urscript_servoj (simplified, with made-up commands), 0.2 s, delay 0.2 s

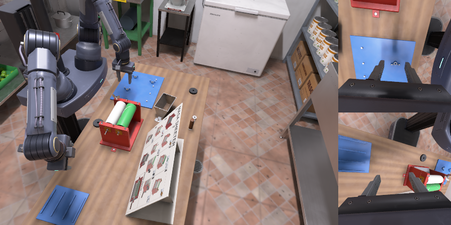R joints 10 35 -56 76 23 90 -83, 354 -492 205, -15 40 -91, -31 85 42, 72. L joints -60 36 -37 126 6 34 114, 322 69 121, 0 0 -100, -100 -5 0, 52. Torso joints 546. Base. Camera 766 -819 933, -13 67 -73, 96 27 8
right: servoj([0.1772, 0.6117, -0.9816, 1.3245, 0.3961, 1.5788, -1.4430])
right: rq_move(87)
left: servoj([-1.0448, 0.6310, -0.6539, 2.1939, 0.1036, 0.5885, 1.9905])
left: rq_move(135)
set_torso([0.546])
set_base([0.000, 0.000, 0.0000])

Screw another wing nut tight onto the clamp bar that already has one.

left: servoj([-0.8494, 0.6959, -0.6035, 2.2983, 0.1328, 0.3620, 1.8685])
